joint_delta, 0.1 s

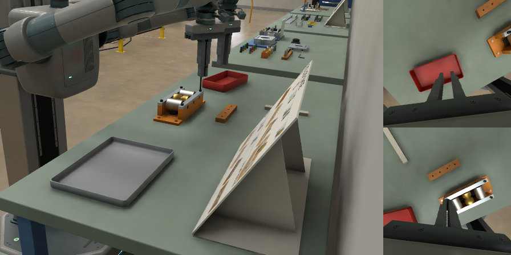R joints 113 3 -94 85 -68 89 -64, 553 106 123, 1 0 -100, -57 -82 -1, 4. L joints 106 59 -87 107 -76 104 -154, 544 362 107, -1 0 -100, -41 -91 1, 22. Torso joints 545. Base. Camera 986 -1111 467, -33 86 -39, 93 38 5

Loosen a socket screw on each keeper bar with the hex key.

R471495539494466534177496
